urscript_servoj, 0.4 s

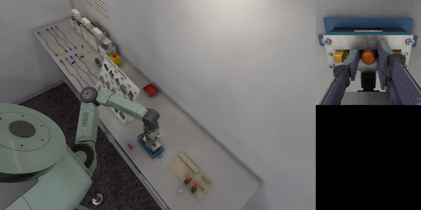R joints -52 101 78 128 74 93 110, 582 -83 88, 0 0 -100, 12 99 0, 26. Torso joints 612. Base. Camera 235 -414 1094, 46 38 -81, 67 -74 3
servoj([-0.9138, 1.7622, 1.3559, 2.2280, 1.2858, 1.6255, 1.9172])
rq_move(199)
set_torso([0.612])
set_base([0.000, 0.000, 0.0000])

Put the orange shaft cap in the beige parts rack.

servoj([-0.9144, 1.7610, 1.3568, 2.2297, 1.2886, 1.6239, 1.9164])
rq_move(254)
